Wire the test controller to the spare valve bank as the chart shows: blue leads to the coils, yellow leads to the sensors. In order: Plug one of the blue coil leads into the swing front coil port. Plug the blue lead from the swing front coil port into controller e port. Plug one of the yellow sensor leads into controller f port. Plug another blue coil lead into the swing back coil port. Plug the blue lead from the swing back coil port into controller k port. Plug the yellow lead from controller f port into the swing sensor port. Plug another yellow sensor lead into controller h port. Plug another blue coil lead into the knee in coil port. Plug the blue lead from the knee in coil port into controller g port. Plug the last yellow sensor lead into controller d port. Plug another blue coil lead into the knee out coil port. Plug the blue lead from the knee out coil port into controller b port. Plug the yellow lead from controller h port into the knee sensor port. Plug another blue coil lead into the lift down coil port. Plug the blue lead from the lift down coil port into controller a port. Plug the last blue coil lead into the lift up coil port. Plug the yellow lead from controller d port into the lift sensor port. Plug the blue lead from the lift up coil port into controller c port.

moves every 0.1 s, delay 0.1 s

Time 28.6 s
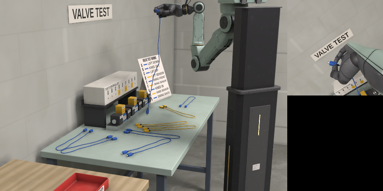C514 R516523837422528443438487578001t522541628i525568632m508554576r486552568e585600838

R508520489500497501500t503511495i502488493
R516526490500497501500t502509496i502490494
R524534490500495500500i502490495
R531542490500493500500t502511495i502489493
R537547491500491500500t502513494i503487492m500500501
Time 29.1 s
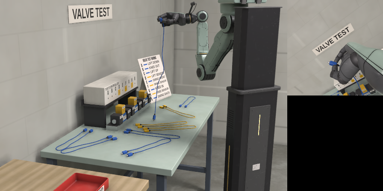C514 R524538831426527438434486573002t522541629i524568631m508554575r486552567e592612827

R543550490499490499500t502515493i503485491
R545552490499490499500t502516492i503484490r500500501
R544553491499491499500t503518491i502482489
R535557496500494498500t503519490i502481488
R520564504501498498500
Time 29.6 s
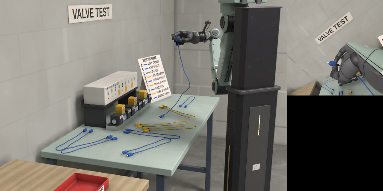C514 R547566825436526428423488563001t522541629i525568632m508554576r486552567e612629802

R504566513502504496500
R490563520505512492500
R482557523508518489500
R479552524508522487500
R478548523507523487500
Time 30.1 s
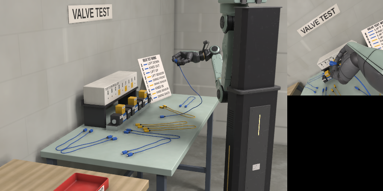C514 R544601835427539444436491576001t522541629i524568632m508554576r486552568e615634778

R479544522507522487500
R479542522506521487500
R480541521504520488500
R482541520503519488500
R483540520502518488500
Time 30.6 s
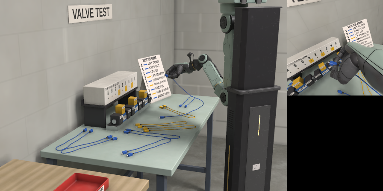C514 R533626848425561476467496594001t522541629i524568632m508554576r486552568e618635764

R483539519502517489500
R483539519501517489500
R483540519500518489500
R484540520500518489500
R484541520500518489500
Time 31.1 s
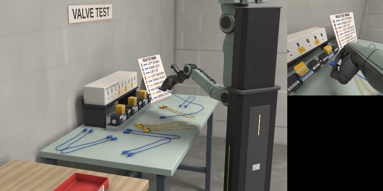C514 R525650859436577499497499600001t522541629i524568632m508554576r486552568e618635765

R482541521499519489500
R480541521498520489500
R477537520498518490500
R474532520498514492500
R475523516499510494500
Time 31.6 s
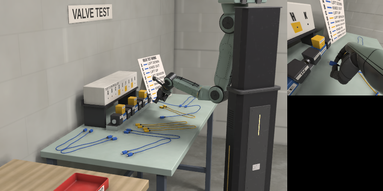C514 R515673871455588514530500595001t522541629i524568632m508554576r486552568e604634777

R480513510499506497500
R487505505
R495500502
Rt503517491i504483489
Rt502512494i503487492m500500499r500500499
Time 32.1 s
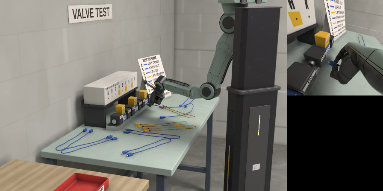C514 R508679875460590516537500593001t522541629i524568632m508554576r486552568e592631785

Rt501509496i502490494
hold
hold
Rt502509496
hold
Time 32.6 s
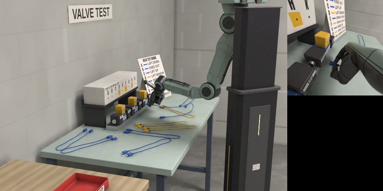C514 R508679875459590516537500593001t522541629i524568632m508554575r486552567e592631785

R497500502500501500500
R494499504501504500500
R492499504
R493500502500501500500
R494499502
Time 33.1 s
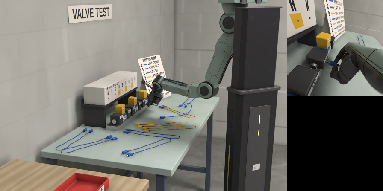C514 R505679877460590518540500591002t522541629i524568632m508554575r486552567e589630786

R494499502
R495500502m500500501r500500501
Rt502511495i502488493
Rt502513494i503486492
Rt503515493i503485491
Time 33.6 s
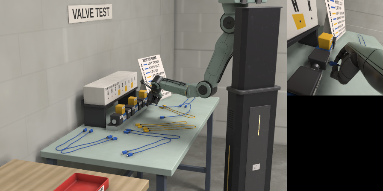C514 R504679878460590518541500591001t522541628i524568631m508554576r486552568e587629788

Rt503517492i504483490
Rt503518491i502481488
Ri503481488
Rt504518490
hold
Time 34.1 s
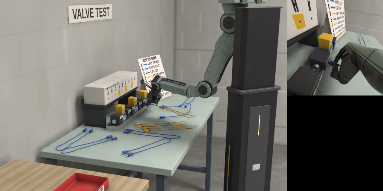C514 R504679878460590518541500591001t521542628i525569632m508554576r486552568e587629788

hold
R496500500500503500500
R494499499500506500500
R492498499
R491498500
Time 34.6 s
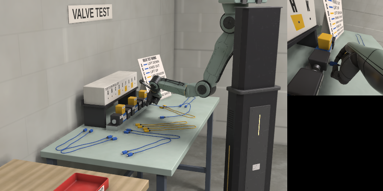C514 R503679877461590520546500589001t521542628i524569632m508554576r486552568e586628788

R491499500500500500500
R491500500
R492500502
R493500503
R494499503
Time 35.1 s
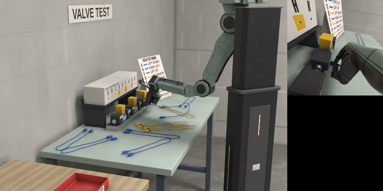C514 R502679878461590520546500589001t520542628i524569632m508554576r486552568e584627789

R495497502
R494496501
R493496500
R492497500
R492498501
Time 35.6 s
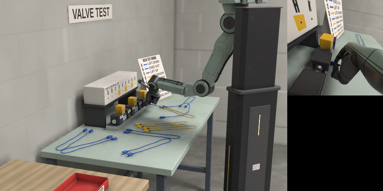C514 R501679878462590520546500589001t520542628i524569632m508554576r486552568e584627789

R492498501
hold
R492498501t506518491i504480487
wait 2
R497499501t503509496i501489494
R501500500t500499500i499500500
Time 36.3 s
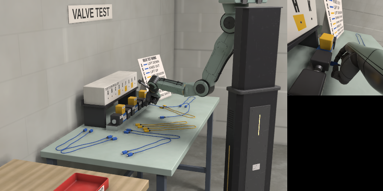C514 R501679878461590520546500589001t520542628i525569632m508554576r486552568e583627789

R501500500
R501500499t500499500i500501500
R502498499t500499500i500501500
R504496498t500499500
R505491496t500495501i500505499m500500501
